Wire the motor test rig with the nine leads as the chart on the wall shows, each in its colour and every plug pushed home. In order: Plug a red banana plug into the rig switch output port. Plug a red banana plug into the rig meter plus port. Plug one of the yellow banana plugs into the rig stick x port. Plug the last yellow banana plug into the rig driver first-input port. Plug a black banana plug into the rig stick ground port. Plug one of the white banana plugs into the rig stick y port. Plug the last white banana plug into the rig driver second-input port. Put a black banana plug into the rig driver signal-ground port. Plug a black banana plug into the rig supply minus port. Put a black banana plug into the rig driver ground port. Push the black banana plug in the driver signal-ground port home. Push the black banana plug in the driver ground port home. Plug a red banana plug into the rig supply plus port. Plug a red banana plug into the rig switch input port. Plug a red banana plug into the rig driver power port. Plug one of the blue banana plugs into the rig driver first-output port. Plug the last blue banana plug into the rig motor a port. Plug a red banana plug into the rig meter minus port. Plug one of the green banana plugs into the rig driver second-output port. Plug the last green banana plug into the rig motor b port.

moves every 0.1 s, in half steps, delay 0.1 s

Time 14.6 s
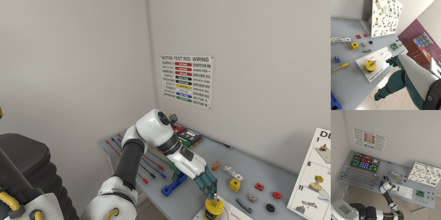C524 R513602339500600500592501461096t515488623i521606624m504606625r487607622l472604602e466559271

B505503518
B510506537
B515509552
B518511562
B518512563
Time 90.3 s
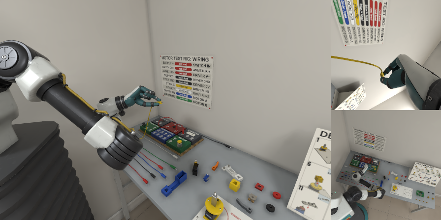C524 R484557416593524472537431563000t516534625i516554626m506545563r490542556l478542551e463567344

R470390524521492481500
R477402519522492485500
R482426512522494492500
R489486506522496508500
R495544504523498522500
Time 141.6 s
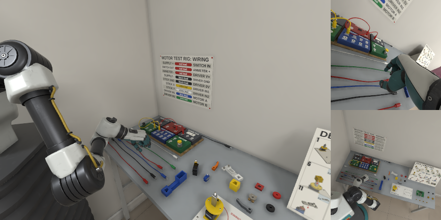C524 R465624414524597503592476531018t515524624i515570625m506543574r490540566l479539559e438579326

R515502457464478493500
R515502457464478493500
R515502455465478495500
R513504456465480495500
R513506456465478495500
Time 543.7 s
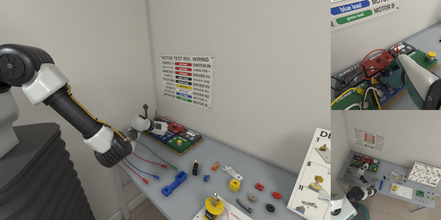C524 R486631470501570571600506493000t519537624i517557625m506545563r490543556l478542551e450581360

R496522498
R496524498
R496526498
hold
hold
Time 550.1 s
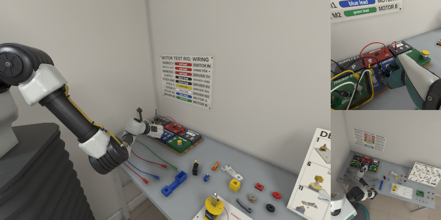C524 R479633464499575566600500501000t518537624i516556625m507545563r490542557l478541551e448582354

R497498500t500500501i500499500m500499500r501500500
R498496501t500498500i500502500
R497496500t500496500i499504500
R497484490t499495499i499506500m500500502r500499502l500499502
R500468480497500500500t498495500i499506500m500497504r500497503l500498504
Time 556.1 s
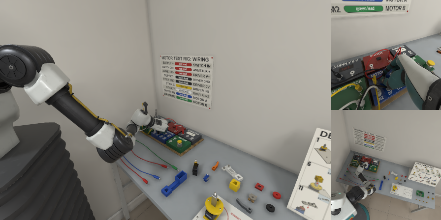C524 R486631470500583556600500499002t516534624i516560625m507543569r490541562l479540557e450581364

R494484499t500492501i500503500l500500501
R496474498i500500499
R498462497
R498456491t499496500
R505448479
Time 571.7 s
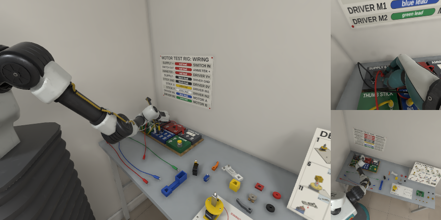C524 R483628500474574562592500539000t515535625i516556626m507544567r490541560l478540554e446577386

hold
Rt501508498i502491497
R499500498500502500500t501509498i502490497
Rt501510497m500500499r500501499l501501499
Rt501511497i501489496m500501498r500501498l501501498
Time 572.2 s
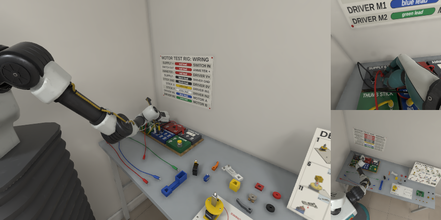C524 R483629500474574562592500539000t515535625i517555626m507544567r490541560l478540554e445577386

Rm500500497r500501497
Rt501513496i502486495m500500497l500501498
R498502497t501514496m500501498
R496504498
R498506497m500501499r500501499
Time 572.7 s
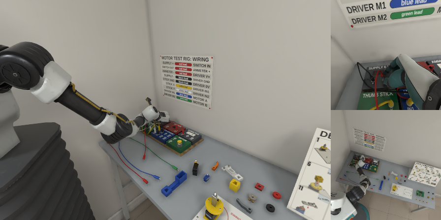C524 R483629500475574562592500538000t515535625i516555626m507544564r490543557l478542551e445577386

R499508498i503486495
R499510498
R497510500
R497508500
hold
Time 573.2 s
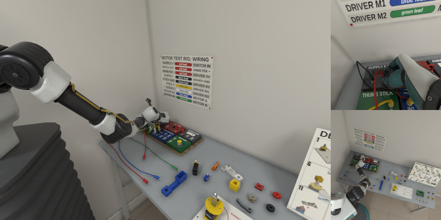C524 R483630500475574562592499538000t516535625i518555626m507545563r490543556l478542551e445577386

hold
hold
R497500500t500512496i500487495m500499501r500499500
R499494498t500504498i500497498m500499505r500499502l501499503
R499494498t499495499i498508499m499499506r500499505l501497505
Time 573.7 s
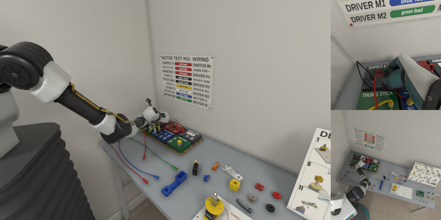C524 R483630500475574562592500538000t515535625i517555626m507545563r490543556l478542551e445577386

R497496500t500492499i498511499m499499508r500498506l500498504
R494498502497500500500t500491500i498511499m500498505r500499504
R494500505t500495500i499506500m500499504l500500502
Rm500500502r500500502
Rm500501502r500500502
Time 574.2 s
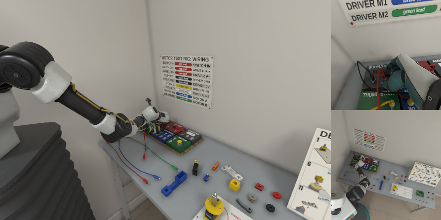C524 R482630500475575561592500538013t515527624i515567625m506543573r490541563l478539557e444577387

Ri500499500r500500502l501500502
Rr500500502
hold
Rr500499501l500500501
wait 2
R498498497499500498500t500504500i500496500
hold
Rt500504500i500496500
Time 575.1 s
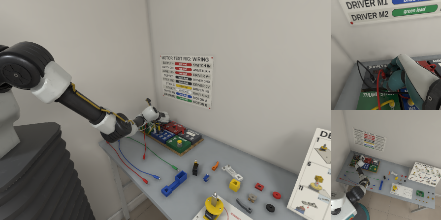C524 R482631500475576561592500538011t515528624i515565625m506544574r490540566l479539559e444577388

Rt500503500i500496500
Rt500503500i500496500
Rt500503500i501495500
Rt500503500i501495500
Rt500503500i501495500
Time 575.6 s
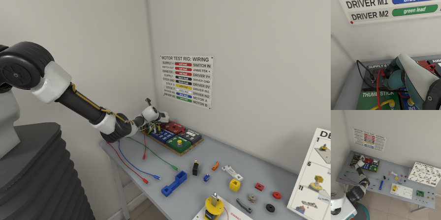C524 R482631500475576560592500538003t515533624i516559626m506544574r490540566l479539559e444577387

Rt500504499i500495498
R498498497t502517494i503483493m500500498r500500498l500500498
R498502497t503528489i505473487m500500497r500500497l501500497
R498504497t504531487i506470485m500500497r500500497
R499508498m500500497r500500497l501501497
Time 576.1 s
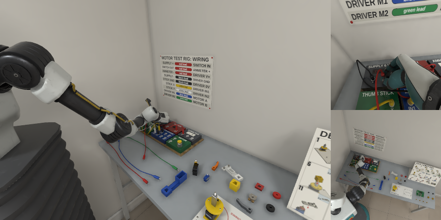C524 R482631500475576561592500538000t515536624i517556625m506544572r490540564l479539557e444577387

R498514497m500500497r500500497
R498520497t503530486m500500497r500500497l500500498
R498524497i506471484m500500497r500500497l500500498
R498526497
R496526495m500500497r500501497l500501498
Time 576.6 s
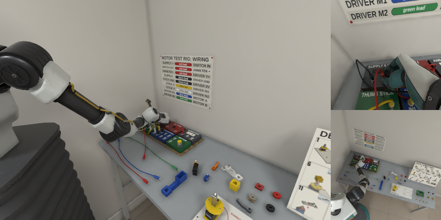C524 R483632500475575562592499538000t517536624i516555625m507544568r490540559l479540554e443577389

R498526497
Rt501530486m500500497l500501498
R496522498496500501500
Ri506471485m500501498r500501499l500501499
hold
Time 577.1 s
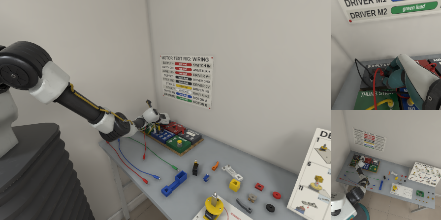C524 R483632500475575561592499539000t519536624i516555625m507544564r490541557l478541551e443577389

hold
R495514496r499502499
R495506496
R495506496
hold
R495512496
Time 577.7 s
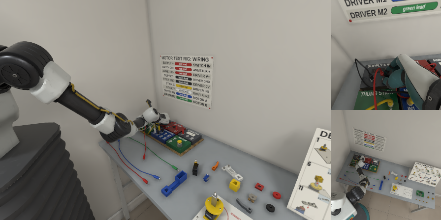C524 R483632500475575561592499539000t518536624i516555625m507545563r490543556l478542551e444577388

R495516496
R495520496
R495524496
R495524496
hold
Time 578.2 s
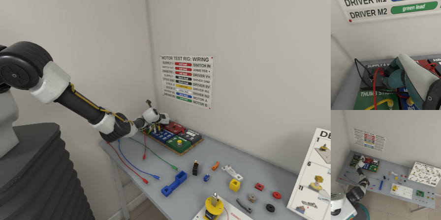C524 R483633500475575561592499539000t519536624i516555625m507545563r490543556l478542551e443577388

hold
hold
hold
hold
R496514498
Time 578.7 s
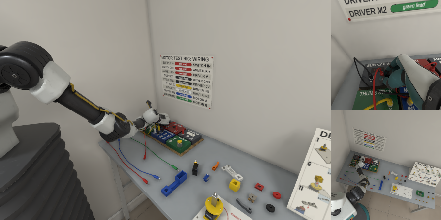C524 R483633499475575561592499539000t519536624i516555625m507545563r490543556l478542551e443577389

R496504498t500526489i505475488m500500501r500499501l500500501
R499496498t498510496i502492496m500500502r500498504l501499504
R499494498t496493500i499509500m500500506r500497508l501498506
R498492497500500500500t497488500i499514500m500499509r500499505l501498506
R504476485502498496500t497487500i499516500
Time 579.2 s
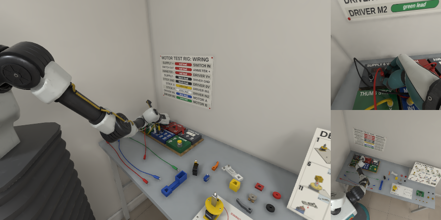C524 R483633500475576560592500539003t517533624i516559625m507545567r490540562l479540556e444577388

R509456471504498492500t499492500i499509500m500499504r500500502l500499503
R507442455497502490500t499498500i499502500m499500502r500499503l500500502
R499436444489508488500l500500502
R487438435481512487500i500499500m500500501r500500502
R478446429476514488500
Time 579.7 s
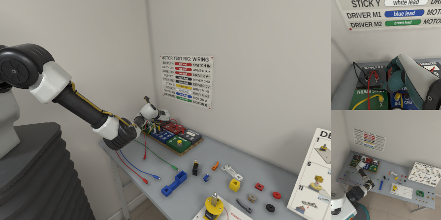C524 R484623490482579558593494536018t515524624i515570625m506544574r490540565l478539560e451578376

R470458422472516489500
R464466414470518490500
R459474406467520489500
R457480400466520490500
R456488396465520493500
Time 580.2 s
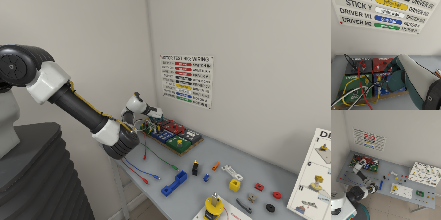C524 R477615469497592539597493524017t515525624i515570625m507543574r490540566l478539560e455577364

R456496393464522494500
R456504393463522497500
R456512396463522500500t501500500
R458526399462522503500
R462540404462522503500
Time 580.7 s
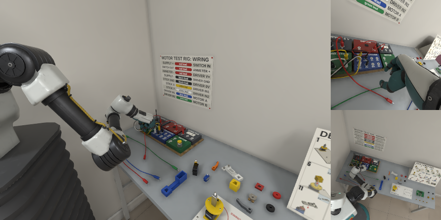C524 R467615443505599512600495508017t515524624i515570625m507543574r490540566l478539560e449582356

R465556412462520506500
R469566424465520506500
R477564445472516506500
R484556465482510506500
R493532483
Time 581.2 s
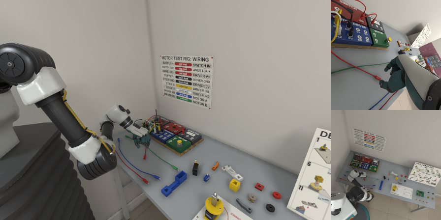C524 R460629424500599485600499493017t515524624i515570625m507543574r490540566l478539560e437587352

R495512494
hold
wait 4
R498498504
hold
hold
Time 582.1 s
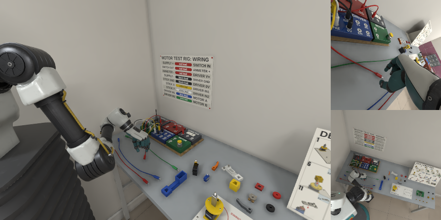C524 R459632422498599483600500492017t515524624i515570625m507543574r490540566l478539560e436588352

hold
R501512502489496498500t500503500i500496500
R506526501477490499500
R507536502473486500500t500503500i500496500
R505536504476486501500t500503500i500496500
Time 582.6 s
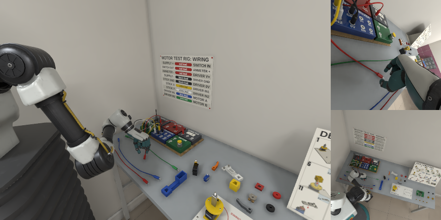C524 R460636422499596474600500496013t515527624i515567625m507543574r490540566l478539560e434588354

R502532503i500496500
R501524502t499503500i500496500
R500516500t499503500i500496500
R497510500500500500500t500503500i501496500
R496510498t501503500i501496500
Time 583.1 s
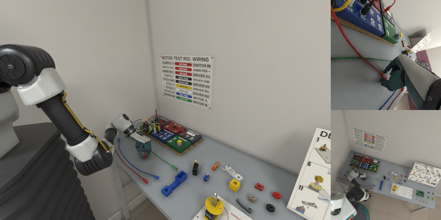C524 R462642423501594466600499501007t514530624i515562625m507544574r490540566l478539560e432589358

Rt501504500i501495500
R496508498i501494500
R496504498t500504501i501494500
Rt500503500i501492499
R493504498t500504500i501491499
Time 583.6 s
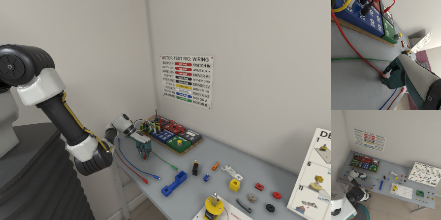C524 R462641423502594466600499501001t515535625i515559627m507544574r490540566l478539560e432589359

R493504498t500503499i501493498l500500499
Rt501507498i502489496m500500498r500500497l500500497
Rm500500497l501500497
R494504499494496502500t501509497i502488496m500500497r500500497
R494504502484486502500i502489497m500500497r500500497l501501498
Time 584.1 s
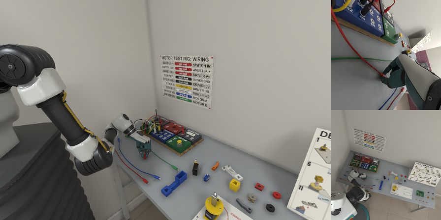C524 R462642423502593465600499502000t515536624i516557626m507544571r490540563l479539557e431589359

R492504503476478501500t501508498m500500497l501500498
R492506503472476499500m500500497r500500497l500500498
R492506503472476496500m500500497r500500497l500500498
R492506503472476496500
R492506503474474495500m500500497r500501498l500501498
